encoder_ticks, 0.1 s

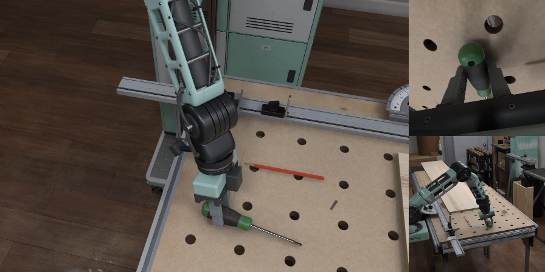R joints -7 55 20 94 -38 18 -30, 786 118 21, 26 18 -95, -96 15 -24, 32. Torso joints 780. Camera 1151 166 736, -60 -14 -79, -22 97 0
1964,2678,2278,3118,1610,2248,1702,32,780

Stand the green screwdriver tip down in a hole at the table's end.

1971,2653,2292,3124,1617,2273,1696,0,780
